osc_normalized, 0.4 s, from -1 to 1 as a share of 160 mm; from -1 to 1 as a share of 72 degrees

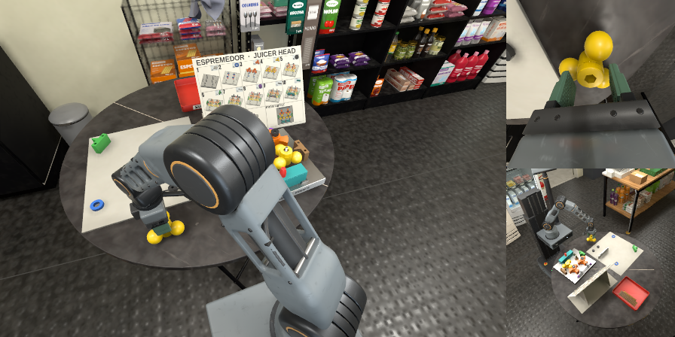R 420 263 61, -1 0 -100, -100 -8 1, 56. Base. Head -20 49. Camera 14 140 665, 62 -23 -75, -34 -94 0

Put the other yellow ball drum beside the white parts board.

[0.028, -0.112, 0.366, 0.000, 0.000, 0.000, -0.18, 0.000, 0.000, 0.000, 0.000, 0.000]
